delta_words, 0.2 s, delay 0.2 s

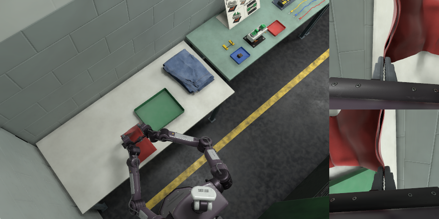R -173 1971 633, -56 60 57, -39 -80 46, 3. L -281 1963 545, -46 60 66, 37 80 -47, 3. Base. Camera 2206, 1 93 36, 100 -1 0

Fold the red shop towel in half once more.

R left 12 down 18 away 16 tipnear 5 tipright 4 L left 12 down 16 away 16 tipnear 5 tipright 4 open 3 B500500500
